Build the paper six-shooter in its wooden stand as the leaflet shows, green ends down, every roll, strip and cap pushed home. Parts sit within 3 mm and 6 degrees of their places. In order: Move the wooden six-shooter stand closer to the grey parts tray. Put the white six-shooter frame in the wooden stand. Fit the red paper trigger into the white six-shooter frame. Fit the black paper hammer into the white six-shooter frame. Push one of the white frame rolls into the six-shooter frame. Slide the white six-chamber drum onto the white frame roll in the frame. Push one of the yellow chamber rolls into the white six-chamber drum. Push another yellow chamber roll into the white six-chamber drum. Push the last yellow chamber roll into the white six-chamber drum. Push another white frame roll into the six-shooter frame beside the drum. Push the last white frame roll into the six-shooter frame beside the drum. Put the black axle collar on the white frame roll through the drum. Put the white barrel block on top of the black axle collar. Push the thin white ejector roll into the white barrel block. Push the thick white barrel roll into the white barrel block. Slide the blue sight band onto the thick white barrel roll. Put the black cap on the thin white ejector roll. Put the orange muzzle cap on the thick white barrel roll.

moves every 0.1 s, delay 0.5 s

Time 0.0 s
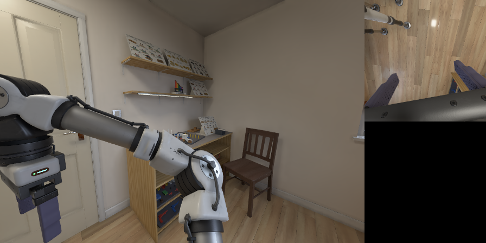C507 R427554302500600500410500544110e504539317 E526508

hold
R500499500
R500496500e500496500
R500491500e500491500
R500486500e500486500
R500483500e500482500
R500479500e500479500
R500475500e499477499
R500475500e499477499
R500477500e499478499
R500478500e499479500
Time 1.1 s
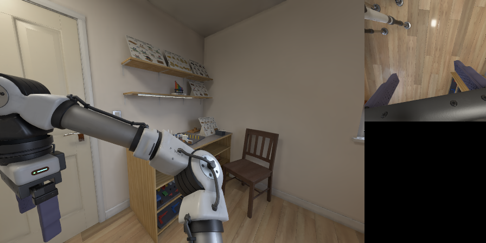C507 R427553302500600500410500544110e504538317 E526508

R500479500e500479500
R500479500e500479500
R500481500e500480500
R500480500e500480500
R500480500e500480500
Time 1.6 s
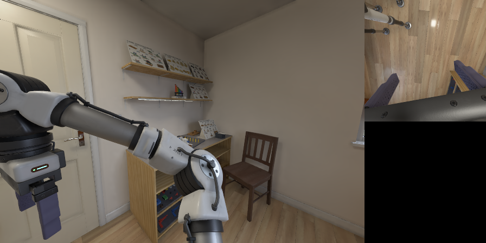C507 R427552302500600500410500544110e504538317 E526508

R500480500e500480500
R500482500e500480500
R500480500e500480500
R500480500e500480500
R500481500e500480500
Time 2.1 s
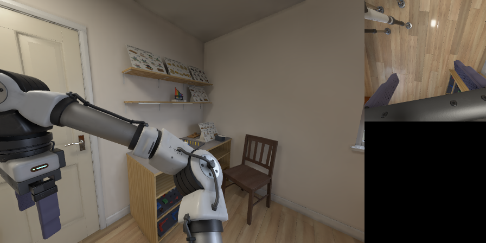C507 R427552302500600500410500544110e504538317 E526508

R500480500e500480500
R500480500e500480500
R500480500e500480500
R500480500e500480500
R500480500e500480500
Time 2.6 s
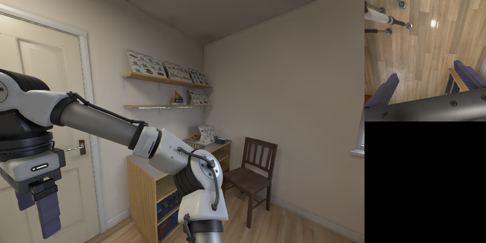C507 R427552302500600500410500544110e504538317 E526508

R500480500e500480500
R500480500e500480500
R500481500e500480500
R500480500e500480500
R500480500e500480500
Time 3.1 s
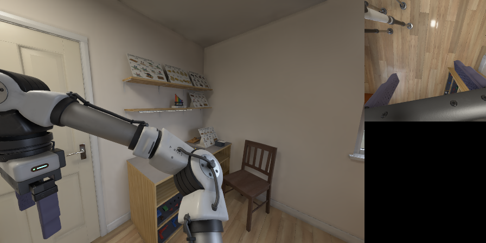C507 R427552302500600500410500544110e504538317 E526508

R500482500e500481501
R500486500e501483502
R500491500e501488502
R500496500e501494501
hold
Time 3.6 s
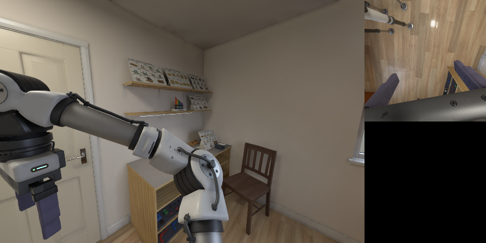C507 R427552302500600500410500544110e504538317 E526508

hold
hold
R501499501
R510502504500497500500
R521506509501493500500e522505502
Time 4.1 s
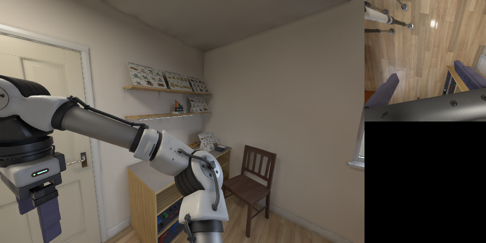C507 R427554302500600500410500544110e505539318 E526508

R532509515502490499500e535506500
R540511519502488499500e542508499
R545513521501486499500e547512498
R547514522501485499500e549514495
R547514522502485499500e548515492
R546514522502486500500e546516489
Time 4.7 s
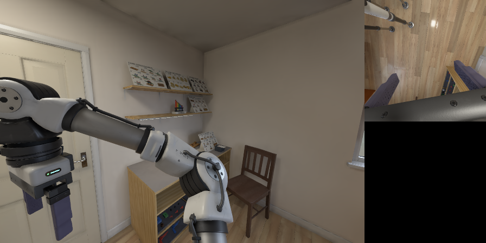C507 R431556304500600501408500540110e509540318 E526508

R545515521502486500500e544517487
R545516521502486499500e542518485
R545515520502485499500e541517481
R545514521502485500500e542511473
R547514521502486500500e542505465
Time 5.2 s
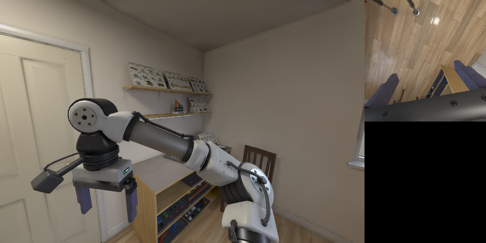C507 R455563315500600504401500515110e534547316 E526508

R548514521502486500500e540501459
R548514521503485500500e535499457
R547513521503485500500e530501459
R547514520502486500500e524504465
R546514521502486500500e520510472
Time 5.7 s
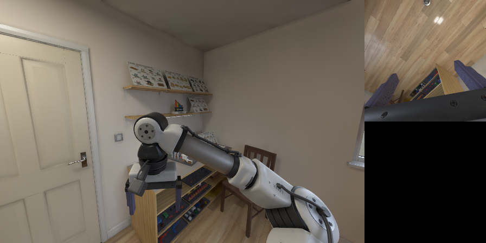C507 R480571327498600508401499487110e558556306 E526508

R546515521502485501500e517511475
R546515521502485501500e515512478
R546514520502485501500e512509480
R546513521502486501500e509507483
R546514522502486501500e508513490
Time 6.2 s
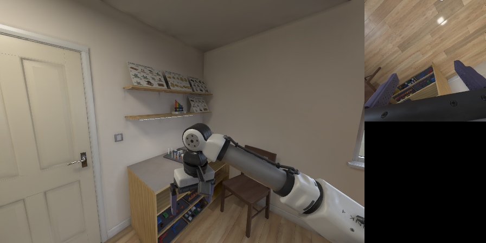C507 R503578337495599511407500463110e576557285 E526508

R545515523502485501500e506517498
R544515522502485501500e504508496
R541515520502486501500e502505498
R533519515502489500500e503511500
R523524512501492500500e503516503
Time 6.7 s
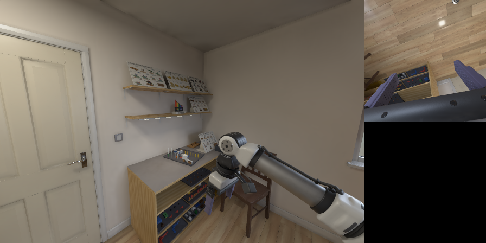C507 R531587349489599512422499437110e584563273 E526508

R513525507e503515502
R506522503500498500500e503513499
R502512500
hold
R499500500
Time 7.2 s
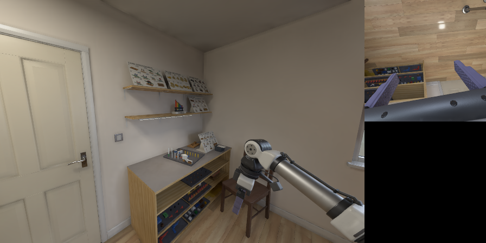C507 R553596360484598511441500419110e586570272 E526508

hold
hold
hold
E491508
E467529
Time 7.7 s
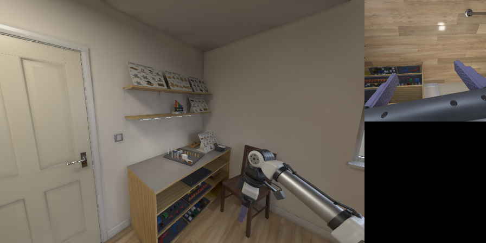C507 R557604362483598511445500417110e587575272 E526508

E437557
E414577
E411580
E430562
hold
hold
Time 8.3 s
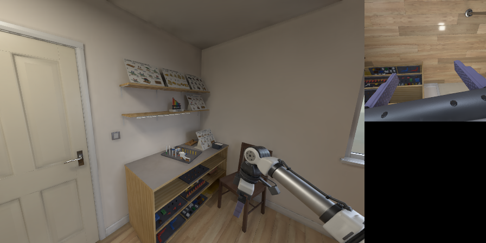C509 R551604364483598510448500415110e585574276 E524510

hold
hold
hold
hold
hold
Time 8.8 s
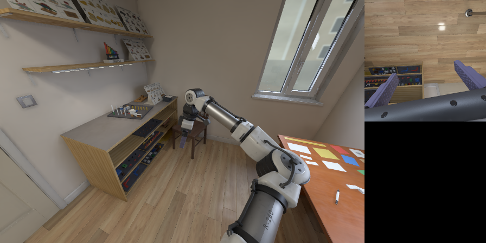C530 R495596377480598503484500401110e560567308 E501530

B501500500
B503499501
B507498503
B511496504
B514495505
B518494506
B522493508
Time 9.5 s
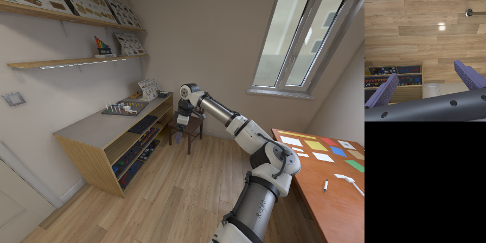C531 R492595377480598502486500401110e558566309 E500531

B525491509
B528490510
B532489511
B535489513
B538488514
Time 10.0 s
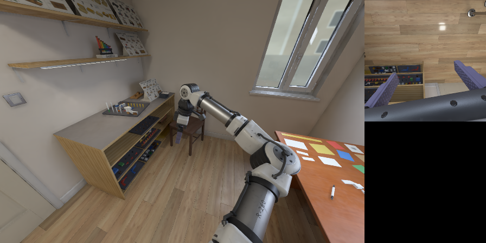C531 R492595377480598502486500401110e558566308 E500531

B541486515
B544485516
B547484517
B550484518
B553483519
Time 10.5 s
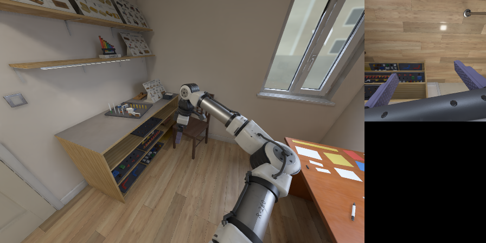C531 R492596377480598502486500401110e558566307 E500531

B555482519
B557481520
B560481521
B562480523
B563480523
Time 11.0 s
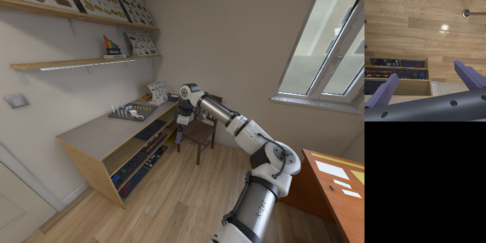C531 R492595377480598502486500401110e558566310 E500531

B565479523
B567479524
B568478525
B569478525
B570477525
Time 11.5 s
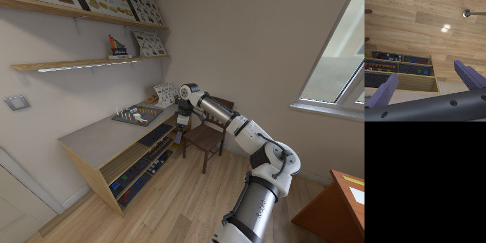C531 R492596377480598502486500401110e558566305 E500531

B571477525
B572477526
B573477526
B573477526
B572477526
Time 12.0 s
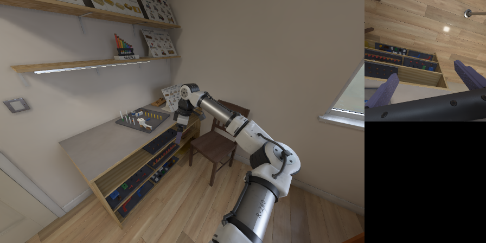C531 R492596377480598502486500401110e558566305 E500531

B572477526
B572477526
B572477525
B571477525
B570477525
